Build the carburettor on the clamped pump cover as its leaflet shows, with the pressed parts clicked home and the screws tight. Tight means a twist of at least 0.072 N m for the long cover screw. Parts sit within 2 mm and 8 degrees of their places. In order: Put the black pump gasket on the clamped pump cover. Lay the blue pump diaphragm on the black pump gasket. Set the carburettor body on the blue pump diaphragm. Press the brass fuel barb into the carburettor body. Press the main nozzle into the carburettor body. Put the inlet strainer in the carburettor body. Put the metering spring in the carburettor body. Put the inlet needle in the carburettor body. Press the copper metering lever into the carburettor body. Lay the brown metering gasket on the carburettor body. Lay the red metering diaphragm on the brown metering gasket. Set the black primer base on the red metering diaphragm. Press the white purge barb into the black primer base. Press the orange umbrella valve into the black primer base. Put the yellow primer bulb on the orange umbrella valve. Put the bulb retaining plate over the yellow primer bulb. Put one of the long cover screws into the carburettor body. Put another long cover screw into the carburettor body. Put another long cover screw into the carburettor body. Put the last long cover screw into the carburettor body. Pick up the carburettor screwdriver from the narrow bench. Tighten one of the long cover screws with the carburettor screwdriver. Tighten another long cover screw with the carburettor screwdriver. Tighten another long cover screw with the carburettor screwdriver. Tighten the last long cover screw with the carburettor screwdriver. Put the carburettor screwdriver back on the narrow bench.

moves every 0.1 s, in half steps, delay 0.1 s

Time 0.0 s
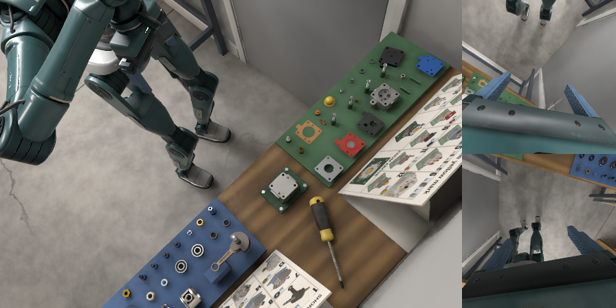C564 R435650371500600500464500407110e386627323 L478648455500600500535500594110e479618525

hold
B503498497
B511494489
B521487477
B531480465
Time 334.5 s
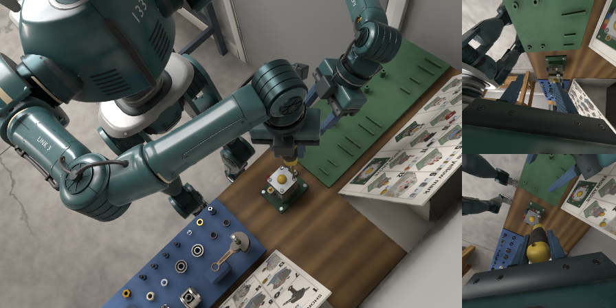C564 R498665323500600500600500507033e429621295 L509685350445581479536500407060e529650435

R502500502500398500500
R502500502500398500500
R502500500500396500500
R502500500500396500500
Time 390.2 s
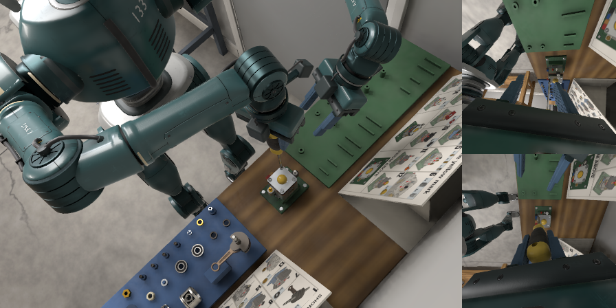C564 R492665330500600500585500447033e425607296 L509685350445581479536500407060e529650435

R502498500500392500500
R502498500500388500500
R502500500500388500500
R502500502500386500500
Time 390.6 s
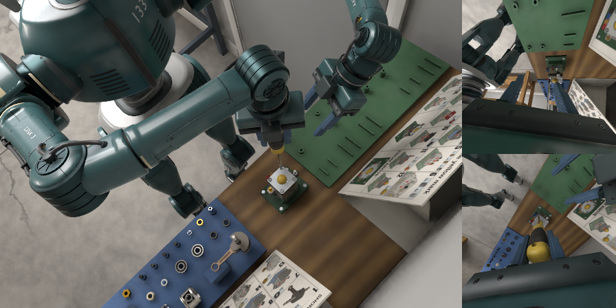C564 R492665330500600500599500514033e426610295 L509684350445581479536500407060e529650435

R502500504500386500500
R500500504500388500500
R500498502500388500500
R500498502502386500500
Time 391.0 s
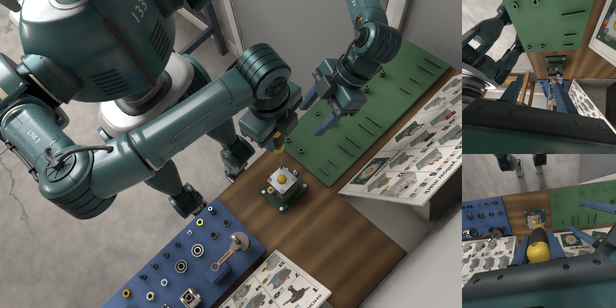C564 R492665331499600500557500582033e427613295 L509685350445581479536500407060e529650435

R500500502502386500500
R500500502500386500500
R498500502500388500500
R498500502500388500500
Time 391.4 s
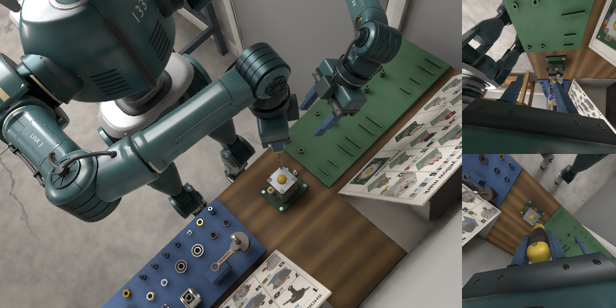C564 R492665331499600500469500595033e427617294 L509685350445581479536500407060e529650435

R498500500500386500500
R498500500500386500500
R498500502502386500500
R498500502502388502500
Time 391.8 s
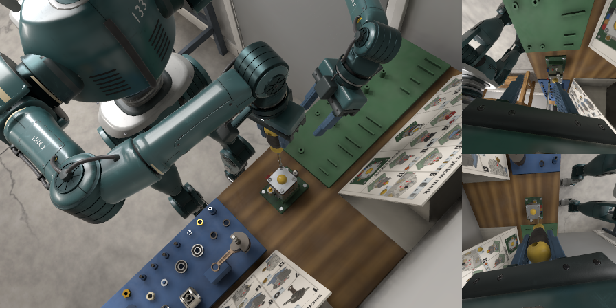C564 R492665332500600500409500542033e428619294 L509685350445581479536500407060e529650435

R498500500500388500500
R498500500500386500500
R498500498500386500500
R500500498500388500500
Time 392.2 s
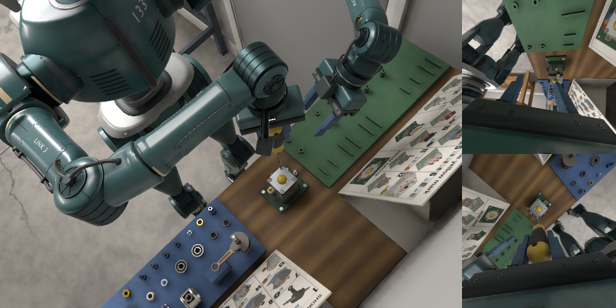C564 R491665332500600500404500473033e428620294 L509685350445581479536500407060e529650435

R500500498500388500500
R500500500500394500500
R500506500500432500500
R500510498500480500500
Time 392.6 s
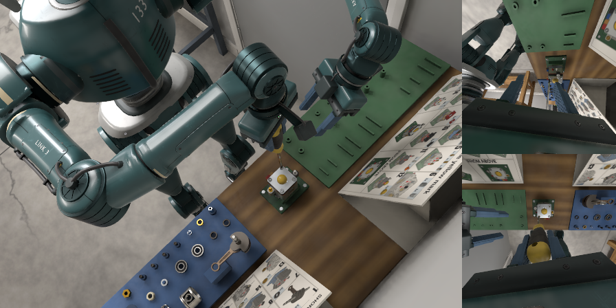C564 R491665331500600500459500409033e428622293 L509685350445581479536500407060e529650435

R500508500500540500500
R502508502500588500500
R502508502500610500500
R502506500500614500500
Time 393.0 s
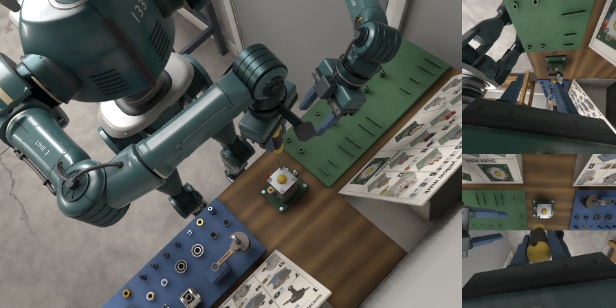C564 R491665331500600499429499429033e428622294 L509685350445581479536500407060e529650435

R502506500500616500500
R502506500500616500500
R502506500500616500500
R502504500500616500500
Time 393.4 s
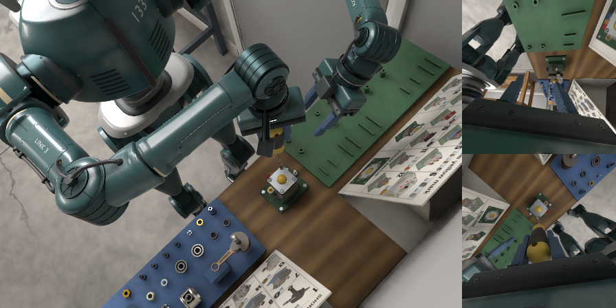C564 R492665332499600500400499503033e428620294 L509685350445581479536500407060e529650435

R500504500500614500500
R500504500500614500500
R500504500500614500500
R500504498500616500500
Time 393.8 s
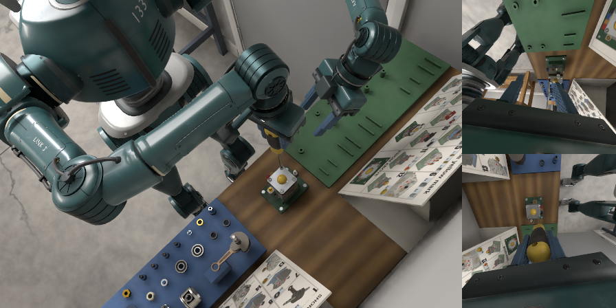C564 R492665331500600500426500568033e428619294 L509685350445581479536500407060e529650435

R500506498500616500500
R500506500500616502500
R500506500500616502500
R500506500500614500500e498484502
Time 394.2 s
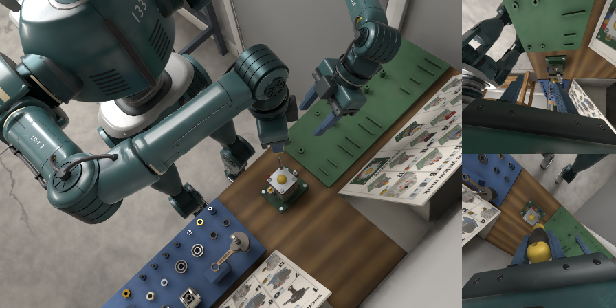C564 R492665331500600500510500599033e427617294 L509684350445581479536500407060e529650435

R498506500500614500500
R498506498500614500500
R498506498500616500500
R498506498502616500500
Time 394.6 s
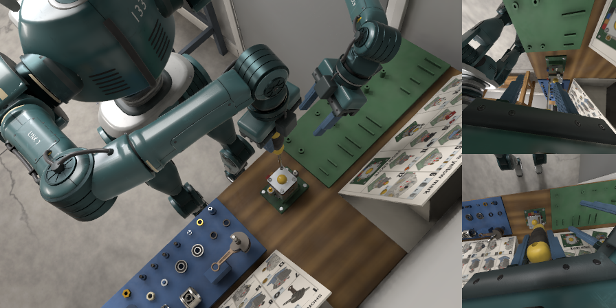C564 R492665331500600500579500561033e426613294 L509685350445581479536500407060e528650435

R498506498500616500500
R500506498500616502500
R500506500500614502500
R498506500500608500500
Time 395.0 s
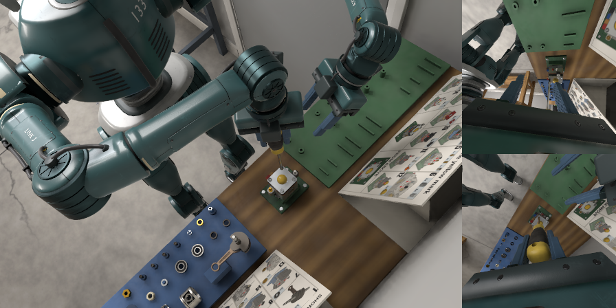C564 R492665330500600500600500494033e426611295 L509685350445581479536500407060e528650435

R498506500500570500500
R500506500500528500500
hold
hold
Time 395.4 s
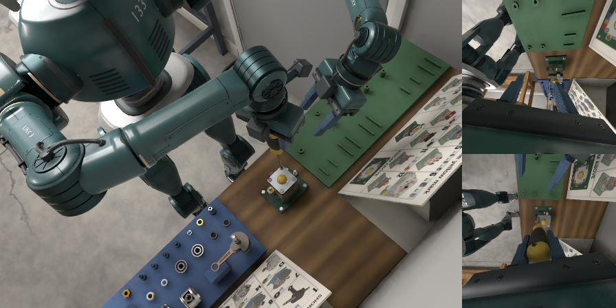C564 R491666330500600500584500446033e425609295 L509684350445581479536500407060e528650435

R500500498
R500496498500494500500
R500494498500456500500
R500494498500414500500
R500498500500392500500
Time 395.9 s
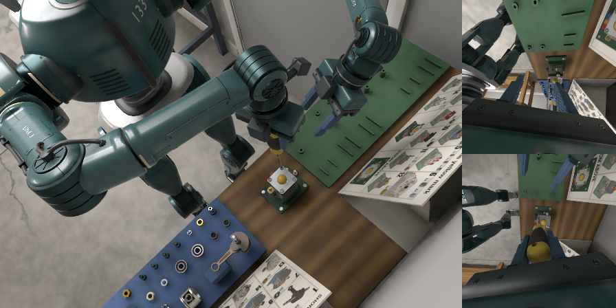C564 R491665330500600500590500457033e425609295 L509685350445581479536500407060e528650435

R502498500500388500500
R502498502500388500500
R502498502500386500500
R502500502500386500500
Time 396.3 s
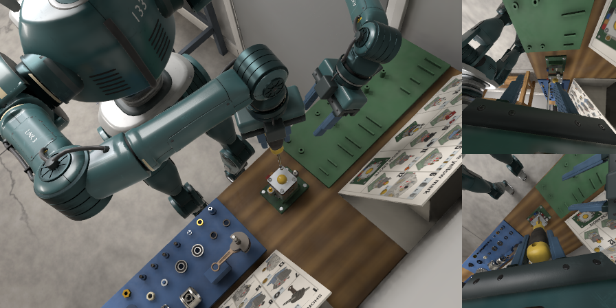C564 R492664330500600500594500534033e426612294 L509684350445581479536500407060e528650435

R502500502500388500500
R502500502500388500500
R502500502500388500500
R500500504500386502500
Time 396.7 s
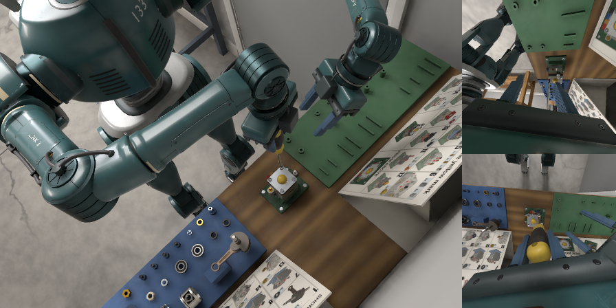C564 R492664331500600500540500592033e427615294 L509685350445581479536500407060e528650435

R500502504500386502500
R500500502502386500500
R498500502502388500500
R498502500500388500500
